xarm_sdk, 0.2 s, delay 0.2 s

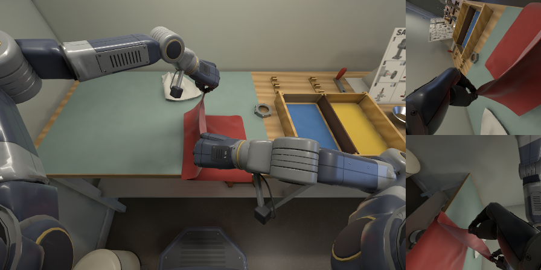R 327 -8 1018, 53 12 -84, 0 99 14, 0, tips 14 43 125, 17 49 125, 7 45 63, -10 43 56, -22 42 51. L 593 -8 1016, 44 9 -89, 0 100 10, 0, tips 13 -44 124, 17 -51 126, 6 -45 62, -11 -43 56, -22 -42 51. Base. Head 0 55. Camera 106 0 1431, 57 0 -82, 0 -100 0
right.set_servo_cartesian([326.7, -7.7, 1017.8, 170.7, 32.0, 175.2])
right.set_gripper_position(0)
right.move_thumb(13.6, 43.1, 125.2)
right.move_index(17.4, 49.0, 124.9)
right.move_middle(6.6, 44.8, 62.6)
right.move_ring(-10.1, 42.9, 55.5)
right.move_little(-22.0, 42.0, 50.5)
left.set_servo_cartesian([593.2, -7.5, 1016.5, 173.8, 25.9, 177.2])
left.set_gripper_position(0)
left.move_thumb(12.7, -43.7, 123.7)
left.move_index(16.6, -51.2, 125.5)
left.move_middle(6.5, -45.2, 62.5)
left.move_ring(-10.5, -42.6, 56.1)
left.move_little(-21.6, -41.7, 50.9)
base.move(0.0, 0.0, 0.0)
head.move(0.0, 54.9)

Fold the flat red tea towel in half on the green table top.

right.set_servo_cartesian([326.5, -37.0, 1001.4, 166.2, 31.6, 172.9])
right.move_thumb(19.2, 77.6, 107.9)
right.move_index(23.7, 17.7, 106.1)
right.move_middle(6.6, 44.5, 63.2)
right.move_ring(-10.5, 42.5, 55.9)
right.move_little(-21.4, 41.3, 51.2)
left.set_servo_cartesian([591.6, -36.7, 999.0, 170.9, 26.0, 175.9])
left.set_gripper_position(5)
left.move_thumb(19.4, -74.2, 107.2)
left.move_index(24.0, -18.6, 107.0)
left.move_middle(6.6, -44.4, 63.1)
left.move_ring(-10.8, -42.9, 55.7)
left.move_little(-20.8, -40.8, 51.5)
